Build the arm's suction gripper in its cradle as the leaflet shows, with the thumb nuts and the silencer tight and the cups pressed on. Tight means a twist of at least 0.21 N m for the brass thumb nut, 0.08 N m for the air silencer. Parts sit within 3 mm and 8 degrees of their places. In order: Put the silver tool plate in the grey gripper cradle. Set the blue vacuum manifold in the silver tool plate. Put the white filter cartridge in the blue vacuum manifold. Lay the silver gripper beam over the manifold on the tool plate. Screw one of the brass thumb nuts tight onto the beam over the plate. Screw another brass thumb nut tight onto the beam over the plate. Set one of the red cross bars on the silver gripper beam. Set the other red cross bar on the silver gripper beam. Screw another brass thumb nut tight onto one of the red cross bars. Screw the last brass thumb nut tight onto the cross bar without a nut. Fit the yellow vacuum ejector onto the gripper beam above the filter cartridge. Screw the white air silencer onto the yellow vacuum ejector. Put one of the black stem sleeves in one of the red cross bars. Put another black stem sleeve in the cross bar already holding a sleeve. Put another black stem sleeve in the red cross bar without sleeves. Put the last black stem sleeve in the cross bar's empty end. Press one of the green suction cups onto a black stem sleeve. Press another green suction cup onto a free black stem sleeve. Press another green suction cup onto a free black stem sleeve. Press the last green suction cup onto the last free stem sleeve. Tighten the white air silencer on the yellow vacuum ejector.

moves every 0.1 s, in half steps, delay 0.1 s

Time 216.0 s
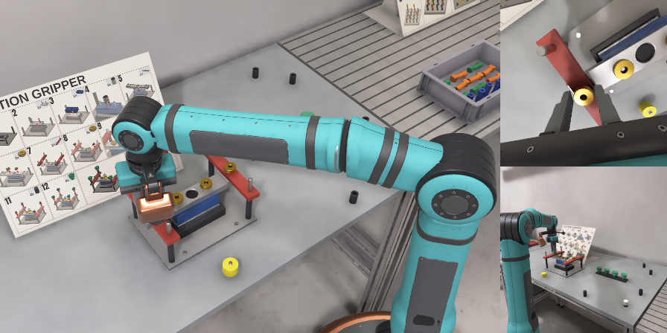C546 R460731444499600500587501548034

R503496499501428498500
hold
R503498500500490500500
R503498500
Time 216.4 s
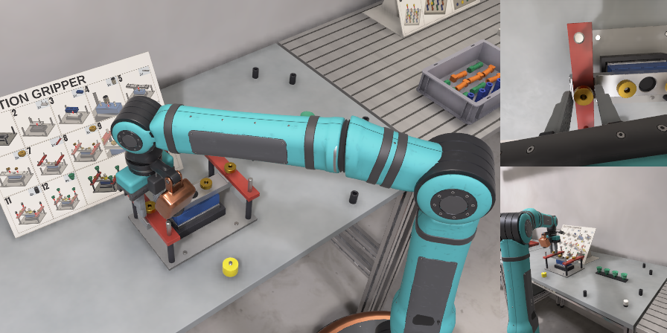C546 R460731444500600500568500573034

hold
hold
R503496500500500500481
hold
hold
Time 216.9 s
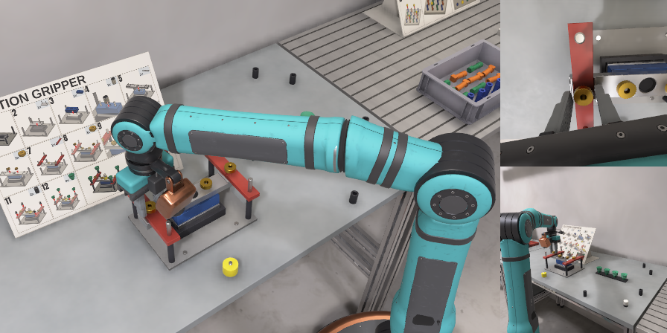C546 R459731444500600500568500574027

hold
R503498500500508500500
R503498500500544500500
R503498500500588500500
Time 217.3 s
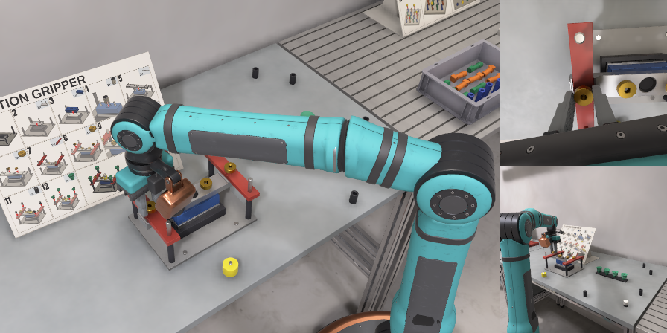C546 R459731444500600500572500569027

R503498500500620500500
R503498500500634500500
R503498499500638500500
R502498500500640500500
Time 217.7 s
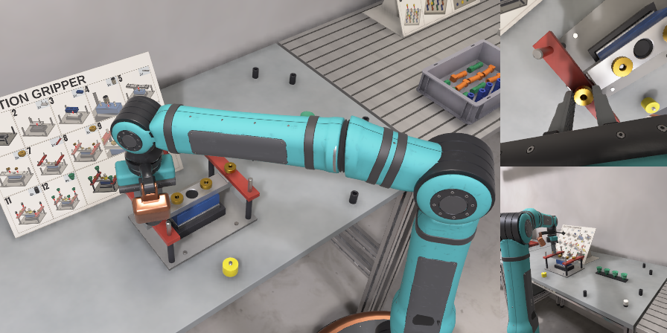C546 R459731444500600500599500514027

R502498500500640502500
R502498500500640502500
R502498499500638500500
R503498501500638500500
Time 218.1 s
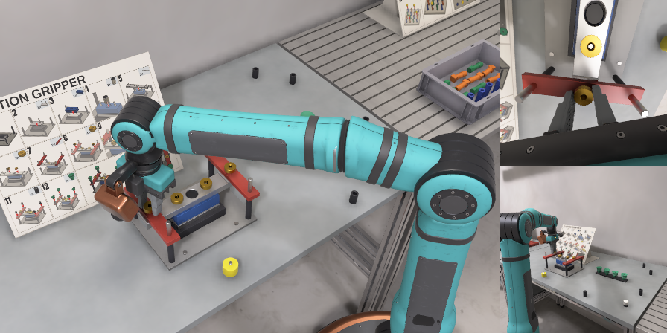C546 R460731444500600500572500431027

R503498500501638501500
R503498499502640501500
R502498501500640500500
R502498500500640500500
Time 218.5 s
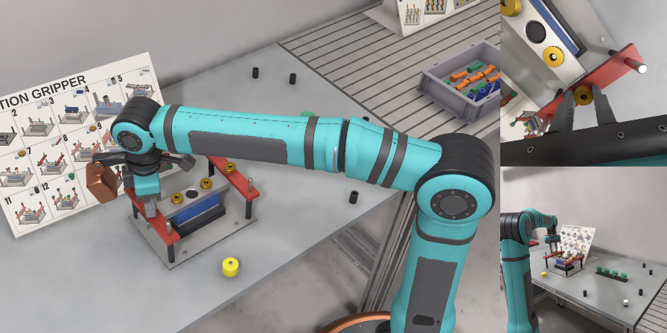C546 R460731444500600500500500400027

R502498500500640500500
R502498500500640500500
R503498501500638500500
R503498501500638500500
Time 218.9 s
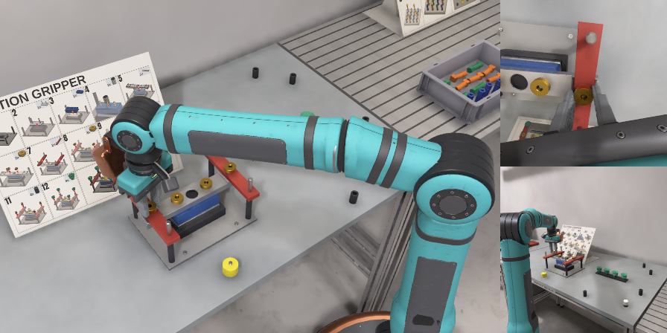C546 R460731444500600500435500424027

R503498500500638500500
R502498501500640500500
R502498501500640500500
R502498500500640500500
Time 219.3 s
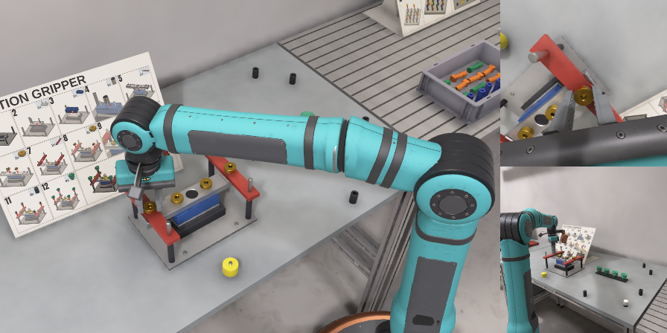C546 R459731444500600499400500503027

R502498500500640500500
R502498501500638500500
R503498501500638500500
R503498500500638500500
